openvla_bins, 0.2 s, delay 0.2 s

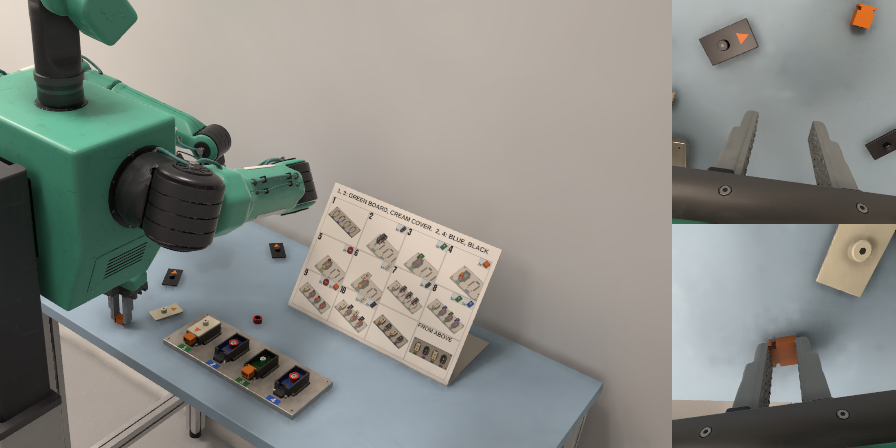R -464 197 1819, -8 87 49, 91 27 -32, 21. L -294 2 1958, -9 86 50, 57 -36 73, 44. Base. Camera 1126, 8 -87 -49

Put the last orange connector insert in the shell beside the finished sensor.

151 112 104 126 150 141 1 121 122 149 132 71 96 103 128 128 128
